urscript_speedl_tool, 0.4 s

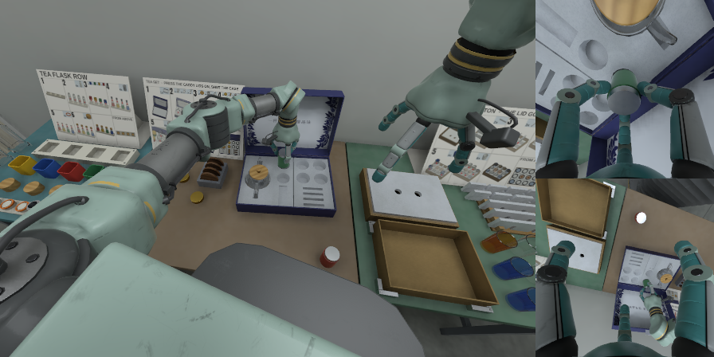R 252 279 270, 0 100 0, -93 0 37, 142, tips 0 -82 147, 71 41 147, -71 41 147. L 62 587 564, 0 100 0, -93 0 37, 42, tips 0 29 146, 27 -16 146, -24 -14 146. Base. Head 22 52. Camera 690, 0 80 61, 100 0 0

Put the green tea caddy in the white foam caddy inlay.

speedl(in_tool([0.000, 0.000, 0.000, 0.00, 0.00, 0.00]), a=5) # right
rq_move(0) # right
set_thumb([0.000, 0.000, 0.000]) # right
set_index([0.000, 0.000, 0.000]) # right
set_middle([0.000, 0.000, 0.000]) # right
speedl(in_tool([-0.001, 0.000, 0.025, 0.00, 0.00, 0.00]), a=5) # left
rq_move(206) # left
set_thumb([0.000, 0.000, 0.000]) # left
set_index([0.001, 0.003, 0.000]) # left
set_middle([0.000, 0.000, 0.000]) # left
set_base([0.000, 0.000, 0.000])
set_head([0.00, 0.00])
